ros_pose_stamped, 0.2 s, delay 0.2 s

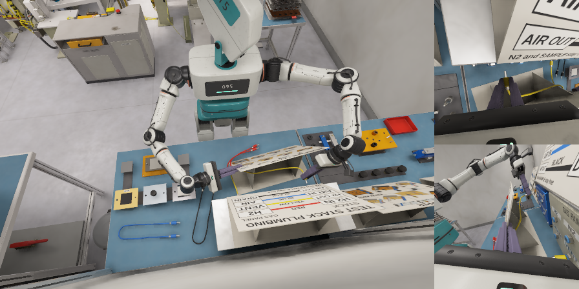R 473 27 185, -30 93 -22, 85 15 -50, 2. L 541 331 171, 13 -36 -93, 12 -92 37, 14. Base. Camera 795 -100 1060, -46 3 -89, 9 100 -1
right_pose: {position: {x: 0.4728, y: 0.0267, z: 0.1853}, orientation: {x: -0.612, y: -0.488, z: -0.220, w: 0.583}}
right_gripper: {position: 0.0025}
left_pose: {position: {x: 0.5412, y: 0.3313, z: 0.1707}, orientation: {x: 0.979, y: 0.070, z: 0.051, w: 0.186}}
left_gripper: {position: 0.0144}
base: {forward: 0.0000, left: 0.0000, turn_left: 0.000}

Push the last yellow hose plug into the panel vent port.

right_pose: {position: {x: 0.4716, y: 0.0087, z: 0.1852}, orientation: {x: -0.610, y: -0.490, z: -0.217, w: 0.584}}
right_gripper: {position: 0.0002}
left_pose: {position: {x: 0.5410, y: 0.3316, z: 0.1709}, orientation: {x: 0.979, y: 0.068, z: 0.051, w: 0.185}}
left_gripper: {position: 0.0000}
